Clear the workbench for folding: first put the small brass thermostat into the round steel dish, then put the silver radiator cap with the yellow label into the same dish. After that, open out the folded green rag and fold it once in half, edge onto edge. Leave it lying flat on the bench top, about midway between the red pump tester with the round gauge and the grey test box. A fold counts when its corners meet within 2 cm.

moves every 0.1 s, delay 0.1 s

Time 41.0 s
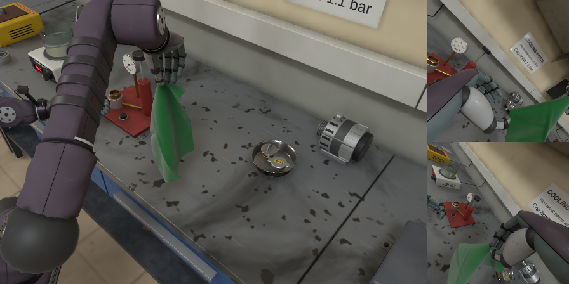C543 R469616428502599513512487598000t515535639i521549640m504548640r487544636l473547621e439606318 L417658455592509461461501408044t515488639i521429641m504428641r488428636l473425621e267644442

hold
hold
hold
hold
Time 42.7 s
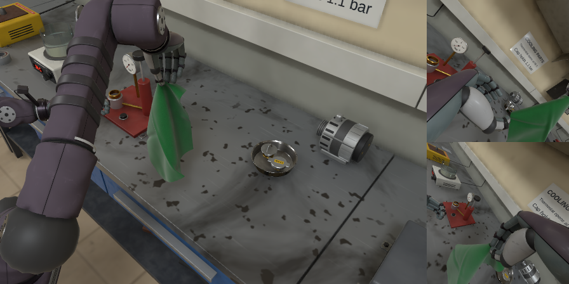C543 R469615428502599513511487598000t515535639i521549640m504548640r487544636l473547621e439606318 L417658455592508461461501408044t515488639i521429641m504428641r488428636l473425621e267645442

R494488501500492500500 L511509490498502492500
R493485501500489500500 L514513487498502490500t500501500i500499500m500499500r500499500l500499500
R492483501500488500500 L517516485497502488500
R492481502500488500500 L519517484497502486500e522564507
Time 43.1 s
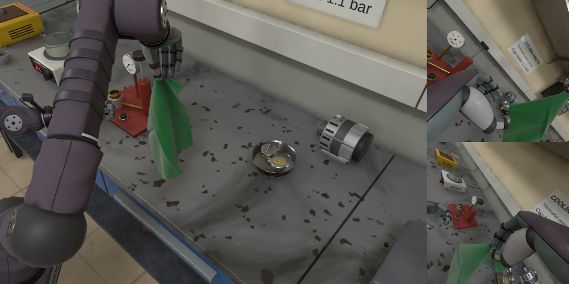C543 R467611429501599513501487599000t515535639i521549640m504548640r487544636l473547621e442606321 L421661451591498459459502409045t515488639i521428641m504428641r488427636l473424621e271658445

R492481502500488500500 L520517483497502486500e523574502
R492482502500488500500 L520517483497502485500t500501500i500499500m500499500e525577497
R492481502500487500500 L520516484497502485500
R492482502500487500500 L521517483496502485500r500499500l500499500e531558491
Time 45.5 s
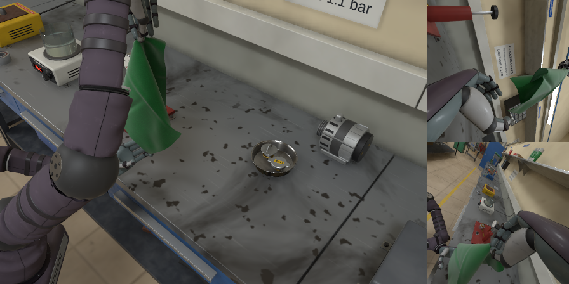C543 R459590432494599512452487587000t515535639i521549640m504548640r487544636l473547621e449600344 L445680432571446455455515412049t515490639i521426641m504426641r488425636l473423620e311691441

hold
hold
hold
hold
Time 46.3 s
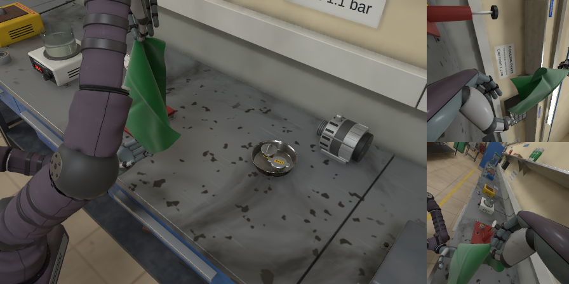C543 R459590432494599512452487587000t515535639i521549640m504548640r487544636l473547621e449600344 L445680432571446455455515412049t515490639i521426641m504426641r488425636l473423620e311691441

hold
hold
hold
hold
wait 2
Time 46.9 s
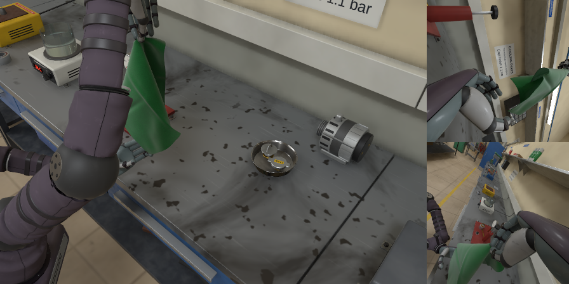C543 R459590432494599512452487587000t515535639i521549640m504548640r487544636l473547621e449600344 L445680432571446455455515412049t515490639i521426641m504426641r488425636l473423620e311691441

hold
hold
hold
hold
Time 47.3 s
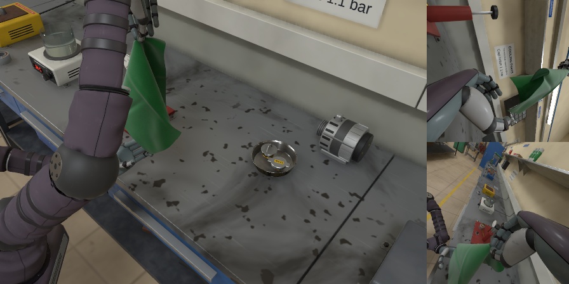C543 R459590432494599512452487587000t515535639i521549640m504548640r487544636l473547621e449600344 L445680432571446455455515412049t515490639i521426641m504426641r488425636l473423620e311691441

hold
hold
L503493495503502499500i500501500m500501500r500501500l500501500e508488502
L506487491505504498500t500499500r500502500l500502500e516478503
L510481488508505497500t501495500i500503500e520471503
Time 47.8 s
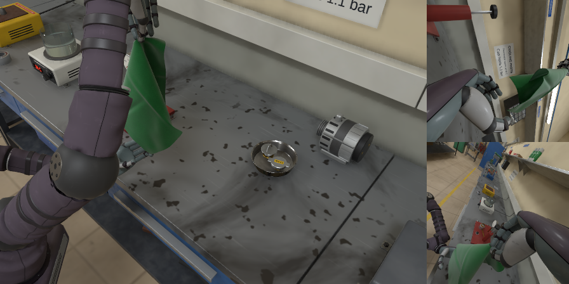C543 R459590432494599512452487587000t515535639i521549640m504548640r487544636l473547621e449600344 L446678431570447452454517413049t515490639i521426641m504426641r488426636l473423620e312688441

L512479486508506497500t500496500i500504500m500504500r500504500l500504500
L515478485506504498500t500498500i500502500m500501500
L516480484t500495499i500504499m500503499r500505500l500504500
L499499499500500500500t501500500i500501500m500501500r500503500
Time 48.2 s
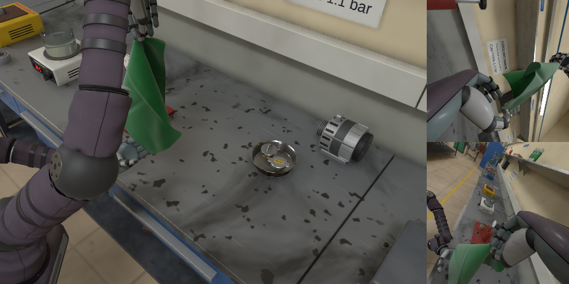C543 R459590432494599512452487587000t515535639i521549640m504548640r487544636l473547621e449600344 L448675428567448447451523416041t515485639i521430641m504429640r488430636l473427620e316683442

Lt500496500i500503500m500502500
Lt500493499i500505499m500503499
Lt500492499m500503499
Lt500494499i500504499m500504499
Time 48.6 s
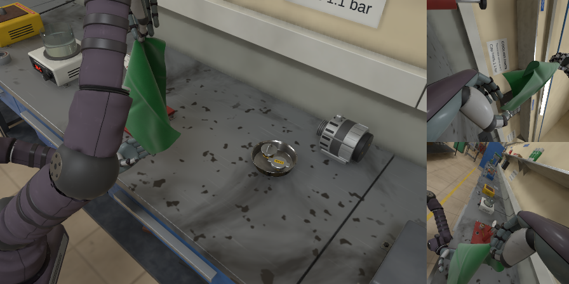C543 R459590432494599512452487587000t515535639i521549640m504548640r487544636l473547621e449600344 L448675428567448447451523416029t515478638i521436639m504432639r488432636l473429621e316683442

Lt500505501i500497501m500500501
hold
L499498498500500501500t500499501i500503501m500507501r500505500l500509500
L500495496498498505500t500496500i500504500m500504500l500510500
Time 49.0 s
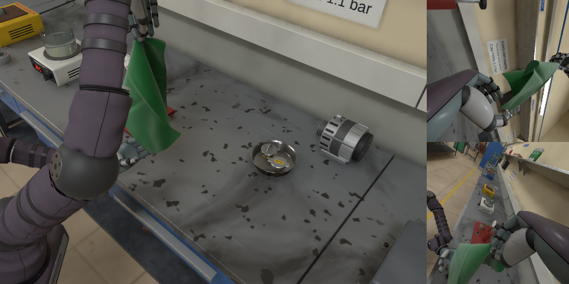C543 R459590432494599512452487587000t515535639i521549640m504548640r487544636l473547621e449600344 L448675428567448447451523416032t515481639i521434641m504434641r488433636l473431621e316683442

L501492494497497510500t500501500i500499500m500499500r499500500l500499500
L502490492496496513500i500497500m500496500r500497500l500494500
L503490490496497513500t500507500i500494500m500494500r500494500l500491500
L506489488496497511500
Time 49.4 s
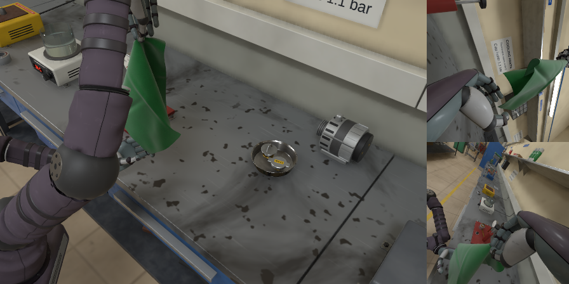C543 R459590432494599512452487587000t515535639i521549640m504548640r487544636l473547621e449600344 L449673427575455452452513413034t515483639i521433641m504433640r487432636l473430621e312682443

L509488488498498508500t500501500i500499500m500499500r500499500l500499500
L511490489r500501500l500501500
L510492491
hold
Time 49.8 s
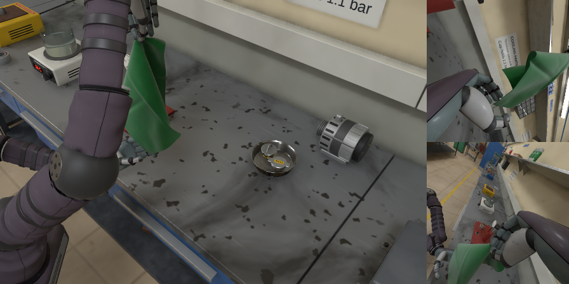C543 R459590432494599512452487587000t515535639i521549640m504548640r487544636l473547621e449600344 L453670423579459454453508412037t515484639i521432640m504432640r487431636l473429621e313681443

L503497497
L500498498
Lt500495500i500505500m500505500r500505500l500505500
hold
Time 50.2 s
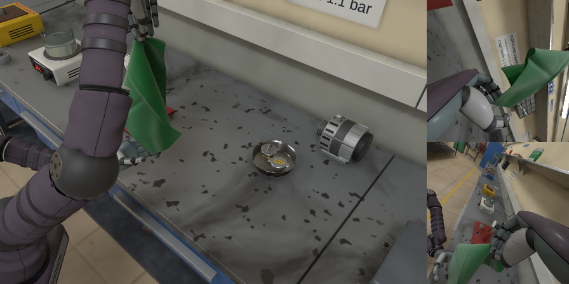C543 R459590432494599512452487587000t515535639i521549640m504548640r487544636l473547621e449600344 L454669423579459454453508412035t515483639i521433641m504433640r487433636l473430621e314681443

Li500505500m500505500r500505500l500505500
Lt500496500i500505500m500505500r500505500l500505500
Li500505500m500505500r500505500l500505500
Lt500496500i500505500m500505500r500505500l500505500
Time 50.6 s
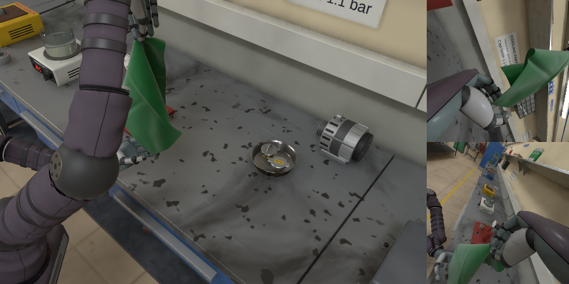C543 R459590432494599512452487587000t515535639i521549640m504548640r487544636l473547621e449600344 L454669423579459454453508412022t515477639i521441641m504440641r487440636l473437621e314681443

Lt500496500i500505500m500505500r500505500l500505500
Lt500496500i500505500m500505500r500505500l500505500
Lt499496500i500505500m500505500r500505500l500505500
Lt499496500i500505500m500505500r500505500l500505500
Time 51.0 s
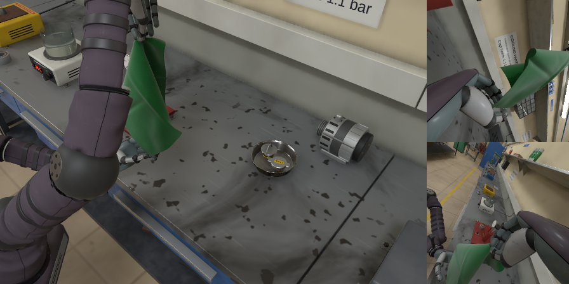C543 R459590432494599512452487587000t515535639i521549640m504548640r487544636l473547621e449600344 L454669423579459454453508412011t515473639i521447641m504447641r487446636l473444621e314681443

Lt500496500i500505500m500505500r500505500l500505500
Lt500496500i500505500m500505500r500505500l500505500
Lt500495500i500505500m500505500r500505500l500504500
Lt500495500i500503500r500503500l500503500
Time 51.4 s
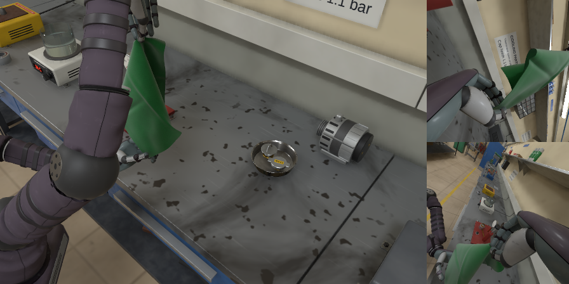C543 R459590432494599512452487587000t515535639i521549640m504548640r487544636l473547621e449600344 L454669423579459454453508412000t515468640i521453641m504453641r487452636l473450621e314681443

Lt500495500i500506500m500505500r500505500l500505500
Lt500494500l500505500
Lt500493499m500504499
Lt501492498i499505497
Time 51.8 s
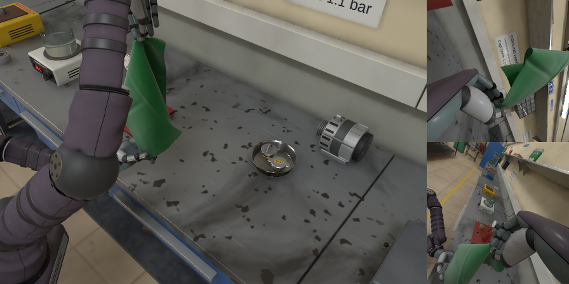C543 R459590432494599512452487587000t515535639i521549640m504548640r487544636l473547621e449600344 L454669423579459454453508412000t514467641i522455642m504455642r487457636l473455621e314681443

Lt501488496i498507496m500504497
Lt502485495i498509495m500505497
hold
hold
hold
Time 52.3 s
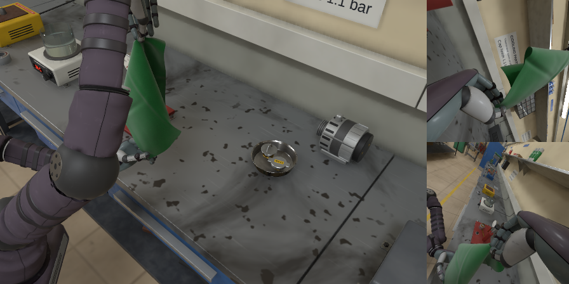C543 R459590432494599512452487587000t515535639i521549640m504548640r487544636l473547621e449600344 L454669423579459454453508412000t514466640i521455642m504455641r487457636l473456621e314681443

hold
hold
hold
hold
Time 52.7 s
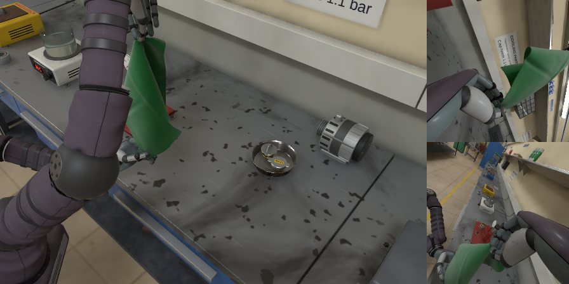C543 R459590432494599512452487587000t515535639i521549640m504548640r487544636l473547621e449600344 L454669423579459454453508412000t514466640i521455642m504455641r487457636l473456621e314681443

hold
hold
hold
hold
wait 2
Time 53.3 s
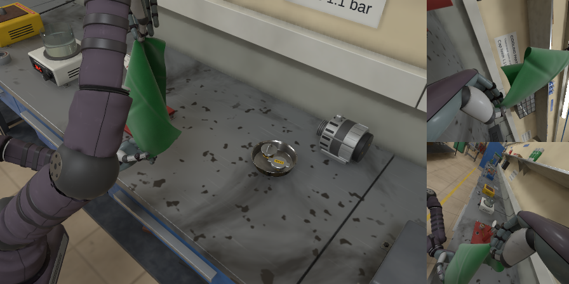C543 R459590432494599512452487587000t515535639i521549640m504548640r487544636l473547621e449600344 L454669423579459454453508412000t514466640i521455642m504455641r487457636l473456621e314681443

hold
hold
hold
hold
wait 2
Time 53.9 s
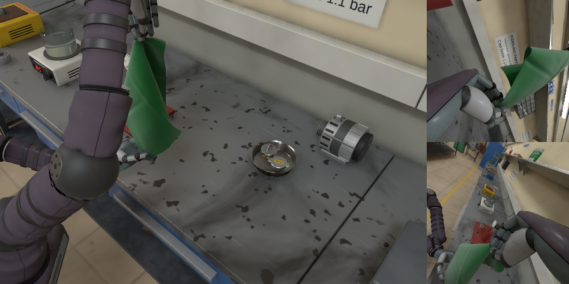C543 R459590432494599512452487587000t515535639i521549640m504548640r487544636l473547621e449600344 L454669423579459454453508412000t514466640i521455642m504455641r487457636l473456621e314681443

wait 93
R505500497499502502500 L494494504502502502500
R511501496499503505500 L488489509505504505500
R520503494498505508500 L480482516509507508500
R525505492497507510500 L475479520513509511500
